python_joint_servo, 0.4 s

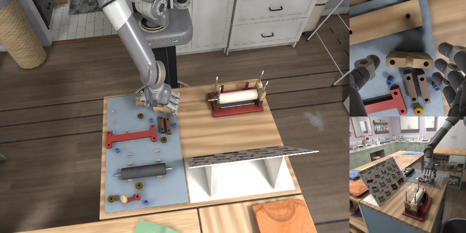R joints 46 37 49 124 -49 54 -61, 448 -16 66, -17 5 -98, 29 96 0, 97, tips 0 -62 176, 30 59 178, 0 59 178, -30 59 178. Torso joints 805. Base. Camera 1158 -5 1055, -54 4 -84, 13 99 -4
arm.servo_j([0.804, 0.640, 0.854, 2.166, -0.848, 0.939, -1.057])
arm.gripper.move(0.097)
arm.move_thumb(0.000, -0.062, 0.176)
arm.move_index(0.030, 0.059, 0.178)
arm.move_middle(0.000, 0.059, 0.178)
arm.move_ring(-0.030, 0.059, 0.178)
torso.move(0.805)
base.move(0.000, 0.000, 0.000)

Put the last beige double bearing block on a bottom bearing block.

arm.servo_j([0.784, 0.660, 0.830, 2.169, -0.864, 0.910, -1.030])
arm.gripper.move(0.098)
arm.move_ring(-0.030, 0.060, 0.178)
